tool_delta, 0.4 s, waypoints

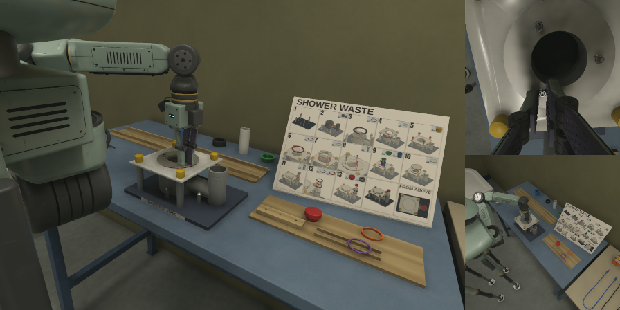R -106 283 658, 0 100 0, 59 0 81, 8. Base. Camera 1252, 3 37 93, 100 -7 0

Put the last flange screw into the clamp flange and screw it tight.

R503495500500500612492 B500500500
